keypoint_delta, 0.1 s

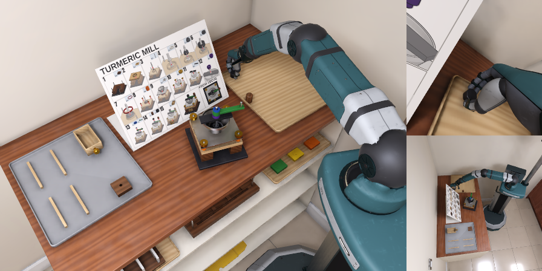R 111 1006 1110, 0 100 0, -32 0 95, 23, tips 15 28 124, 24 66 125, 7 65 125. Base. Camera 1029, -1 78 62, 100 1 0

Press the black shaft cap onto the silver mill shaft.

R500500500495500514505500486t501513496i499494498m500493497 B500500500
